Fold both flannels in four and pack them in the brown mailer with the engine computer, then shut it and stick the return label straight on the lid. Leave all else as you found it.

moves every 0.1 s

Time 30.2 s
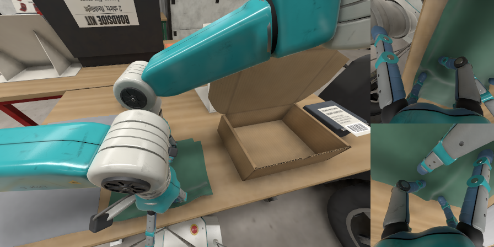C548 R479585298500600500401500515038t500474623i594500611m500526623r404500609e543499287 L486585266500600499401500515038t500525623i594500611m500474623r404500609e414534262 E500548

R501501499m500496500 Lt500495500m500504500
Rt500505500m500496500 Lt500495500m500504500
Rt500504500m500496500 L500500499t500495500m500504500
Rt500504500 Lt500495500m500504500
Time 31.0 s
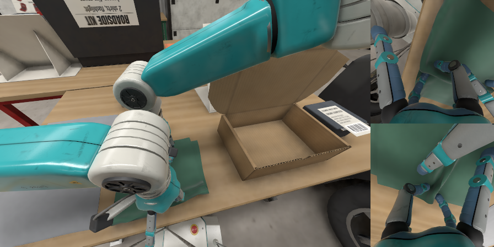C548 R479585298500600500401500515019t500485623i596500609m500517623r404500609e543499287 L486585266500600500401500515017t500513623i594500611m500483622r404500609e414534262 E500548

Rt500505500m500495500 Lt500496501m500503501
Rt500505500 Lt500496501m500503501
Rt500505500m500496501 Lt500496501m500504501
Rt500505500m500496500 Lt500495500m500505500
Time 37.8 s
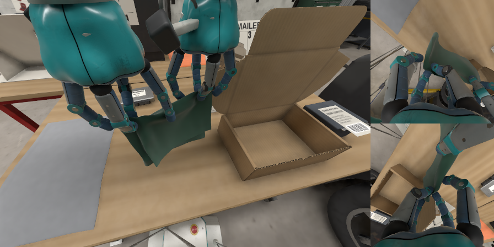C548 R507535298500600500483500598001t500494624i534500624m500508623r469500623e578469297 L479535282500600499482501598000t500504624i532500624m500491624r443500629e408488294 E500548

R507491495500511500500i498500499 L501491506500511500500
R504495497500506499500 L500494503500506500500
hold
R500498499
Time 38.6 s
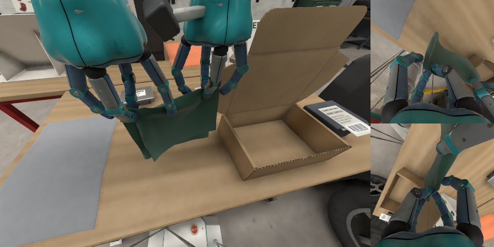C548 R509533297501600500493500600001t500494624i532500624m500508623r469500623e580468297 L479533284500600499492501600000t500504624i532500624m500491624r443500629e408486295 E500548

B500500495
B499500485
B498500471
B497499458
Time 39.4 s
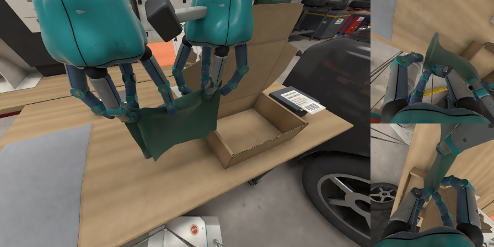C548 R509533297500600500493500600000t500494624i532500624m500508623r469500623e581469297 L480533284500600499492501600000t500504624i532500624m500491624r443500629e408486295 E500548

B495491422
B495488421
R500498499 B496486419
B497483422
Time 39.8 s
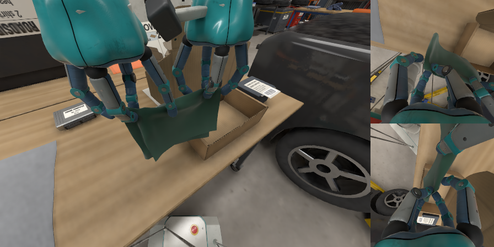C548 R509533297500600500493500600000t500494624i532500624m500508623r469500623e581469297 L480533284500600499492501600000t500504624i532500624m500491624r443500629e409486295 E500548

B498481429
L500499500 B499479439
B500477455
B500475470
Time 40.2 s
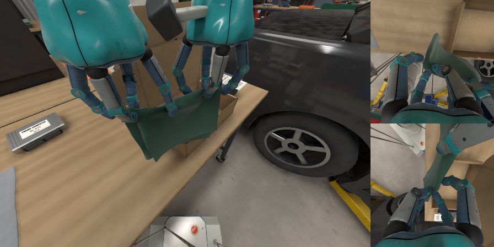C548 R509533297500600500493500600000t500494624i532500624m500508623r469500623e581469297 L480533284500600499492501600000t500504624i532500624m500491624r443500629e408486295 E500548

B500474483
hold
hold
L500498498501500500500
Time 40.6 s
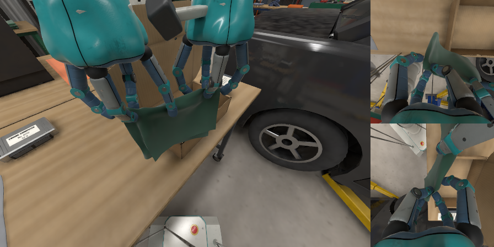C548 R509533297500600500493500600000t500494624i532500624m500508623r469500623e581468297 L480533284500600499492501600000t500504624i532500624m500491624r443500629e408486295 E500548

hold
R499499500
hold
hold
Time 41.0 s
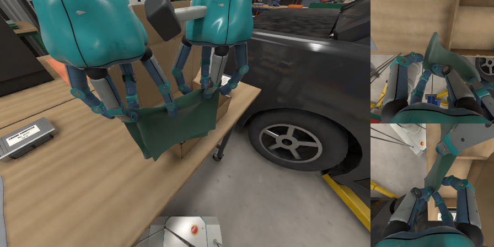C548 R509533297500600500493500600000t500494624i532500624m500508623r469500623e581469297 L480533284500600500492500600000t500504624i532500624m500491624r443500629e409486295 E500548

B500500500
R500499499
hold
R501498505500498500500 L502499503500498500500
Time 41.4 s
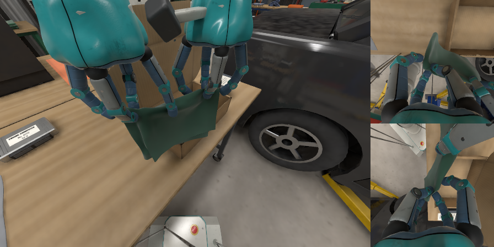C548 R509533297500600500493500600000t500494624i532500624m500508623r469500623e581469297 L480533284500600500492500600000t500504624i532500624m500491624r443500629e409486295 E500548

R505498517500494500500 L507498511500494500500
R508498529500490500500 L512498519500491500500
R509499537500488500500 L516498525500488500500
R509499540501486500500 L518498527501486500500
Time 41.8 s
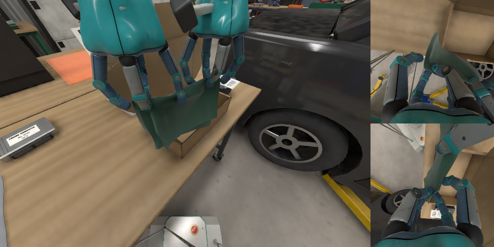C548 R512533309500600499480501598000t500494624i532500624m500508623r469500623e582469297 L484533292500600500479500598000t500504624i532500624m500491624r443500629e412486296 E500548

R509498541501485500500 L519498527501486500500
R511499541501486500500 L520500528500486500500
R512502539501486500500 L521504529500486500500
R513509532501488500500 L522512526501489500500
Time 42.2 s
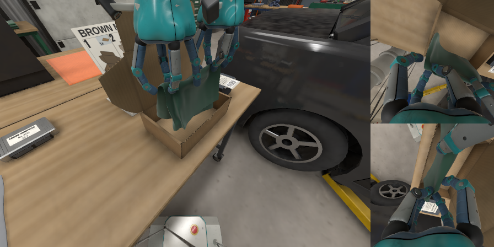C548 R517534327500600500459500591000t500494624i532500624m500508623r469500623e582470297 L493534304499600499459500591000t500504624i532500624m500491624r443500629e422485297 E500548

R514521521500493500500 L520524517501494500500
R515531510e504515498 L517532508
R513534503 L513535501
R509534500502500500500 L509534498501500500500
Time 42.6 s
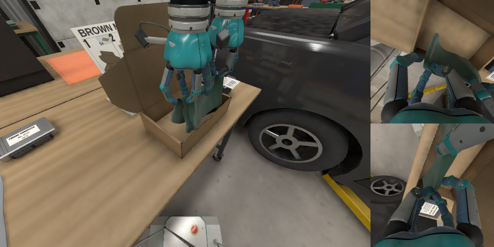C548 R523546333500600500454500589000t500494624i532500624m500508623r469500623e583476296 L501547309499600500454500589000t500504624i532500624m500491624r443500629e430491296 E500548

R503533499502500502500 L505533498502499501500
R497530502504500504500 L499530501504500504500
R491525508507500507500 L489524507507500507500
R486521512509500510500 L483520512509500509500
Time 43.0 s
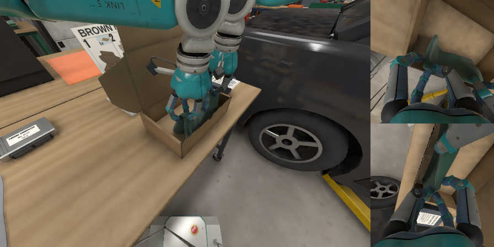C548 R522560335494600506454492588000t500494624i532500624m500508623r469500623e583484294 L500560311493600506454492588000t500504624i532500624m500491624r443500629e433496294 E500548

R483519514510500511500 L481519513510500511500
R482519515510500511500 L482519514510500511500
R483520514510500511500 L483519515510500511500
R483521514510500511500e494518494 L482520515510500511500
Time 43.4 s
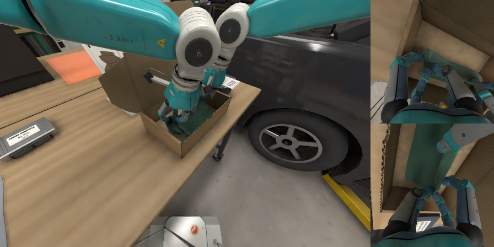C548 R514569342478596520457472586001t500494624i532500624m500508623r469500623e582493292 L492569318478595520457472586000t500504624i532500624m500491623r443500629e436497293 E500548

R483521514510500511500 L482520514510500511500
R482520513510500511500 L483520513509500510500
R485519512509500510500 L484519512509500510500
R488517510508500509500 L487517510508500509500
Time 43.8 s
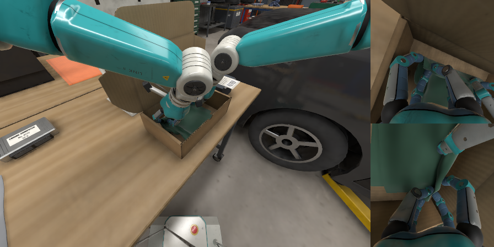C548 R506579348464587533463454581001t500494624i532500624m500508623r469500623e577502289 L484579324463587533463454580000t500504624i532500624m500491623r443500629e440501291 E500548

R491513507507500507500 L491513508506500507500
R495508504505500505500 L495508505504500504500
R498504502 L495507502r501500500
hold
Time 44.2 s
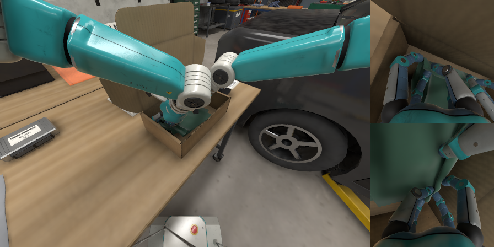C548 R504583351457582539466445577001t500495623i532500624m500509623r469500623e575507288 L483581328459582540466446577000t500505624i532500624m500491623r443500629e443503290 E500548

Lr501500500
L495505500498499503500r502500500
hold
Lr503500500
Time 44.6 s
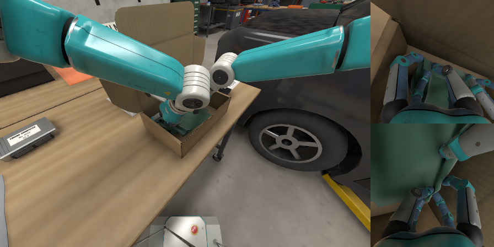C548 R504583351457582539466446577001t500495623i532500624m500509623r469500623e575507287 L482581328460582541466445576000t500505624i532500624m500491623r443500629e442503290 E500548

L496505500r504500500
Lr505500501
R500499501 Lr507500501
hold
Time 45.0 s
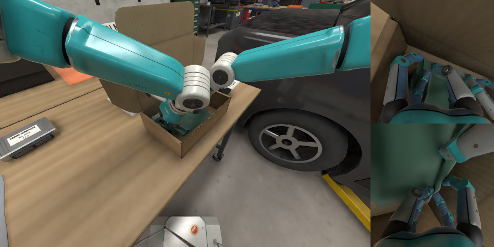C548 R504583351457582539466446577001t500495623i532500624m500509623r469500623e575507287 L483581328460582541466445576000t500505624i532500624m500491623r444500628e442503290 E500548

R499499501
hold
Lr507500501
hold
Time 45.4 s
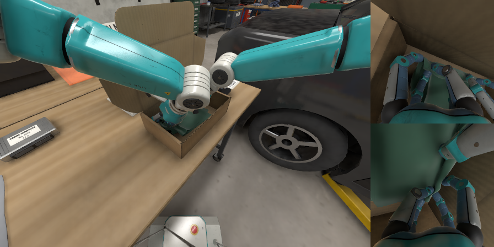C548 R504583351457582539466446577001t500495623i532500624m500509623r469500623e574507287 L483581328460582541466445576000t500505624i532500624m500491623r444500628e442503290 E500548

Lt500486491m500518489
Lt500504500m500497500
hold
Lt500504500m500496500
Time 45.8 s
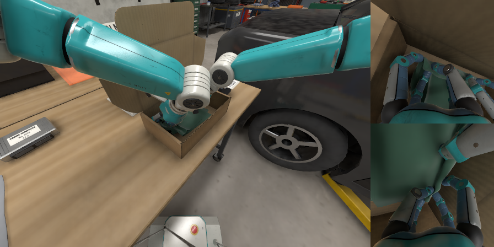C548 R504583351457582539466446577001t500495623i532500624m500509623r469500623e574507287 L483581328460582541466445576003t500507624i532500624m500490623r444500628e442503290 E500548

Lt500504500
Lt500505500m500496500
Lt500505499
Lt500505499m500496500
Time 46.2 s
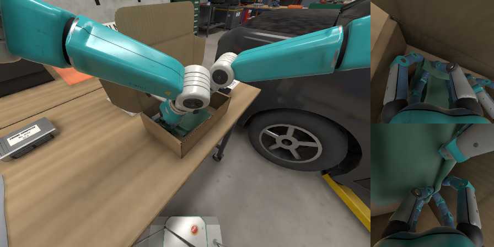C548 R504583351457582539466446577001t500495623i532500624m500509623r469500623e574507287 L483581328460582541466445576012t500512624i532500624m500486623r444500628e442503290 E500548

Lt500504499
Lt500505499m500496499
Lt500506500m500496500
Lt500507501m500496500
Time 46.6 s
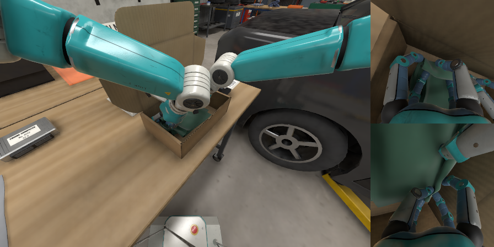C548 R504583351457582539466446577001t500495623i532500624m500509623r469500623e574507287 L483581328460582541466445576022t500518622i532500624m500483622r444500628e442503290 E500548

Lm500495501
Lm500495500
Rt500496500m500503500
Lm500498500
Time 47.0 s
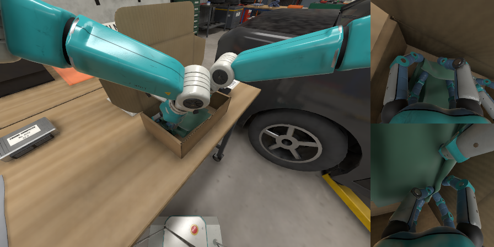C548 R504583351457582539466446577001t500494623i532500624m500509623r469500623e574507287 L483581328460582541466445576031t500523623i532500624m500478623r444500628e442503290 E500548

Rt500496500m500503500
Rt500496499m500504500
Rt500496499
Rt500496499m500504500
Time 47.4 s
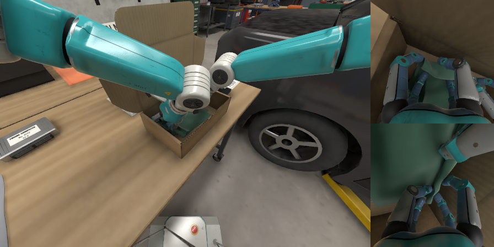C548 R504583351457582539466446577008t500491622i532500624m500512623r469500623e574507287 L483581328460582541466445576032t500523623i532500624m500478623r444500628e442503290 E500548

Rt500495500
Rt500494501m500504500
Rt500492501
Rt500492502m500504500
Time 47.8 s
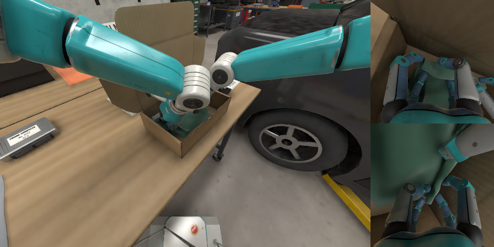C548 R503583351457582539466446577017t500486621i532500624m500516623r469500623e574507287 L483581328460582541466445576032t500523623i532500624m500478623r444500628e442503290 E500548

Rt500491502m500504500
Rt500492502m500505500
Rm500505501
R501497499 L496502499497498503500
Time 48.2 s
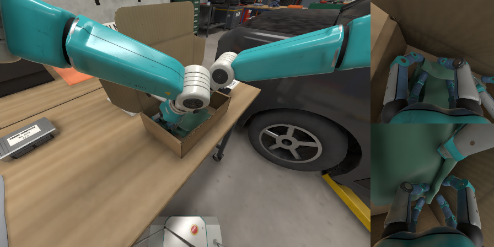C548 R503583352457581539466445577025t500483621i532500624m500521623r469500623e574507287 L483581328460582541466445576032t500523623i532500624m500478623r444500628e442503290 E500548

R502488498499500499500 L496495498495498504500
R505479496498500498500m500501500 L499487496494498503500
R510473492496500495500 L507478493493498498500
R513469487494500493500e517474510 L513470488492499494500r503500500
